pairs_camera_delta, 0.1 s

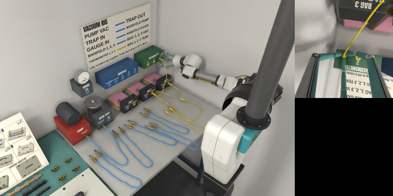R 98 -260 1721, -59 -18 79, -81 8 -59, 17, tips 0 -14 198, 12 8 198, -14 7 198. Base. Camera 1101, 0 -77 -64

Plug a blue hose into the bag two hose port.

position x=+0 y=+0 z=+0 grip=+7 thumb thumb_x=+0 thumb_y=-3 thumb_z=+1 index index_x=+3 index_y=+2 index_z=+1 middle middle_x=-2 middle_y=+1 middle_z=+1 | base forward=+0 left=+0 turn_left=+0.0
